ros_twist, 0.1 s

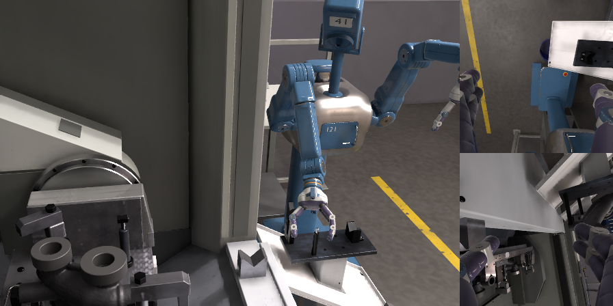R 707 -306 907, 83 -27 -49, 36 93 10, 90, tips 0 -54 145, 12 53 147, -12 53 147. L 548 225 1161, 0 0 -100, 0 -100 0, 126, tips 0 75 145, 12 -74 147, -12 -74 147. Camera 1815 -826 1776, -87 20 -45, 21 98 3

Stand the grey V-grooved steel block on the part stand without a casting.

right_twist: {linear: {x: 0.053, y: -0.092, z: -0.003}, angular: {x: -0.23, y: -0.16, z: -0.65}}
right_gripper: {position: 0.090}
right_thumb: {thumb_x: 0.000, thumb_y: 0.000, thumb_z: 0.000}
right_index: {index_x: 0.000, index_y: 0.000, index_z: 0.000}
right_middle: {middle_x: 0.000, middle_y: 0.000, middle_z: 0.000}
left_twist: {linear: {x: 0.000, y: 0.000, z: 0.000}, angular: {x: 0.00, y: 0.00, z: 0.00}}
left_gripper: {position: 0.126}
left_thumb: {thumb_x: 0.000, thumb_y: 0.000, thumb_z: 0.000}
left_index: {index_x: 0.000, index_y: 0.000, index_z: 0.000}
left_middle: {middle_x: 0.000, middle_y: 0.000, middle_z: 0.000}
